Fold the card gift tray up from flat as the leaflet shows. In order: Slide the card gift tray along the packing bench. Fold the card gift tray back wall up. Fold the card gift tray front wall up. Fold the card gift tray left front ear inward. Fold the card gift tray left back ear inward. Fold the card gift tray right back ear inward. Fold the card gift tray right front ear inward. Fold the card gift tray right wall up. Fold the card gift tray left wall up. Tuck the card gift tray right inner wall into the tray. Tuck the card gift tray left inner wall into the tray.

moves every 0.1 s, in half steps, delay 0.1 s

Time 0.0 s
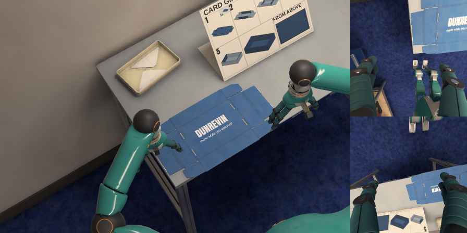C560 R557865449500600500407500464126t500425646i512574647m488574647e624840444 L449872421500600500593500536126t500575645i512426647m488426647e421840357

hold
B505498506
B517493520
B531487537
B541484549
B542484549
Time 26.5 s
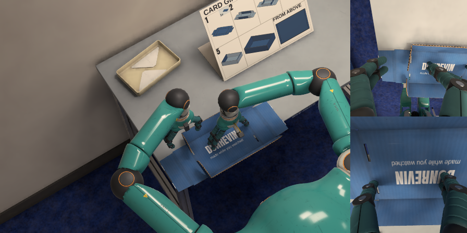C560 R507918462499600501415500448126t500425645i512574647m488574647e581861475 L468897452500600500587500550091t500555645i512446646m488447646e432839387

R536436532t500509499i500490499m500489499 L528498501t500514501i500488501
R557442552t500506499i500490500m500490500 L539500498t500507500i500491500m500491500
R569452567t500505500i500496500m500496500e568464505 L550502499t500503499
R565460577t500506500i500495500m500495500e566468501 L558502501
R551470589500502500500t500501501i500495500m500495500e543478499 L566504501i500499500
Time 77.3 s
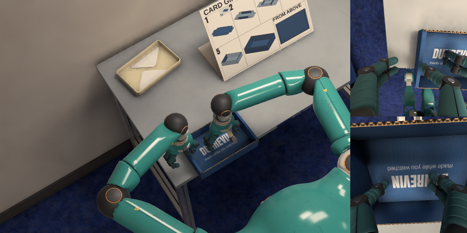C560 R501918458499600500414499448084t500449645i512550646m488550647e574856474 L467904435500600500586500551044t500531646i512470647m488470647e424837374

Rt500502501 L500516500
Ri500496501 L500516500
Rm500507500 L497514501
Lt500501501
Lt500502501
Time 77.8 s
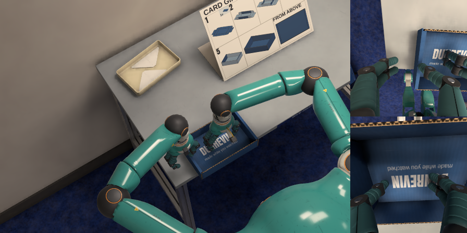C560 R501918458499600500414499448085t500448646i512550646m488552647e574856474 L467905435501600501586499551042t500529645i512470647m488470647e424838374

Rm500503500 L497510498
Rt500503501 L497492498t500502502
Ri500497501m500499500 L497468498
R502518504t500505500 L497446498
R500516507t500511500i500494501m500494501 L494434491t500499500e501464484
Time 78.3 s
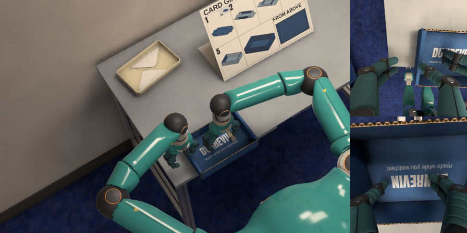C560 R500918458499600500414499448087t500448646i512549646m488555647e574856474 L467901434501600500586499551044t500531646i512470647m488470647e424837373

R493514519t500517499i500489500m500488501 L485438474t500499499e492464467
R484514533t500519499i500486500m500485501 L475444453e485468448
R480516539t500512499i500490500m500489500 L466448438
R482516540t500501500i500499500m500493500 L466452434
R482516540t500494501i500505500m500497500 L477468455
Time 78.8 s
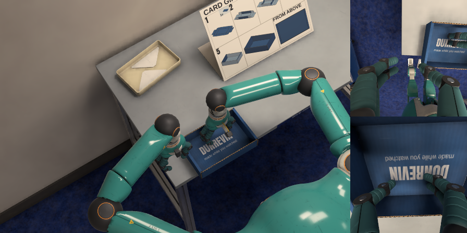C560 R497918463499600499415499448061t500464645i512538646m488546647e572857474 L461885423500600500586500552043t500530646i512470647m488470647e421828362

R482516540t500491501i500507500m500499500
R487516532t500491501i500508501m500501501
Rt500491501i500507501m500503501 L500502504
Rt500493501i500506501
Rt500494500m500503500
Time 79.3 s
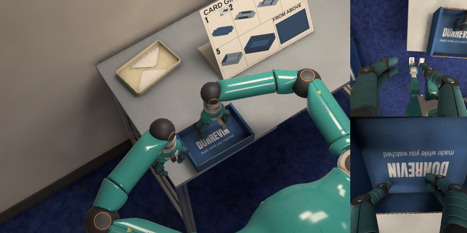C560 R493918469499600500415499448070t500457646i512543646m488545647e568857472 L459882418500600500586500551043t500530645i512470647m488470647e419827355

R502516504501502498500t500494500i500505500m500503500 L499502502
Ri500505500m500503500
R502502504t500496500m500503500
R502470501t500493500i500507500m500505500e500476500
R500436500t500492500i500509500m500507500e500458500
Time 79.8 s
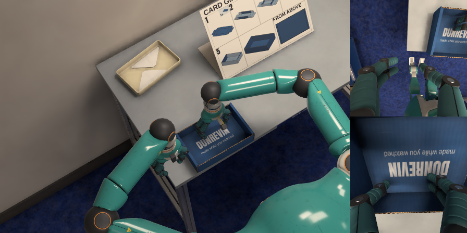C560 R494917470500600500414500449079t500451646i512547646m488548646e568857473 L459882419500600500586500551043t500530645i512470647m488470647e419827355

R500416500t500492500i500508500m500508500
R506418499
R511418497i500503500
R526426493
R556444483
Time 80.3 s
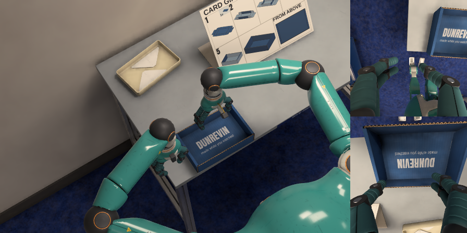C560 R495895469500600500414500449096t500443646i512556647m488557647e569846473 L459882419500600500586500551043t500530645i512470647m488470647e419827355

R580458477e576474515
R591468475e584478513
R590470474e585482508
R591474472e585486504
R591474472e584482498
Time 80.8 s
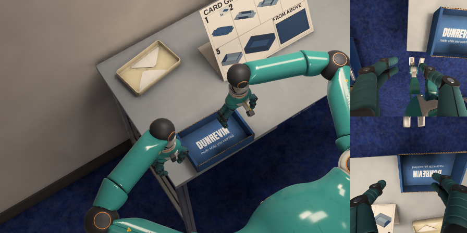C560 R517885463499600501414500449097t500442646i512557647m488557647e588839475 L459882419500600500586500551043t500530645i512470647m488470647e419827355

R591472475
R577476480
R540486490
R509496496
hold
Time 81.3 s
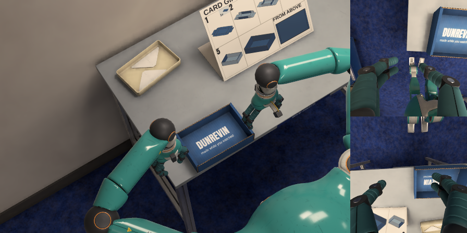C560 R534879458500600501414500449097t500442646i512557647m488557647e606835474 L459882419500600500586500551043t500530645i512470647m488470647e419827355

hold
hold
hold
R500502500
hold
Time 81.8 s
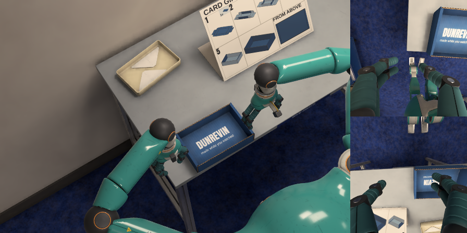C560 R534879458500600500414500449097t500442646i512557647m488557647e606835474 L459882419500600500586500551043t500530645i512470647m488470647e419827355

hold
hold
hold
hold
hold
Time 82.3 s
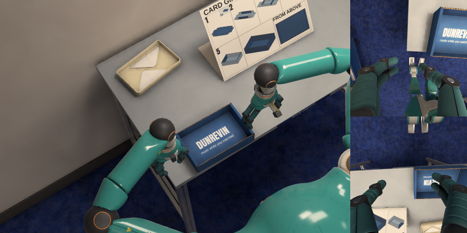C560 R534879458500600500414500449097t500442646i512557647m488557647e606835474 L459882419500600500586500551043t500530645i512470647m488470647e419827355

done
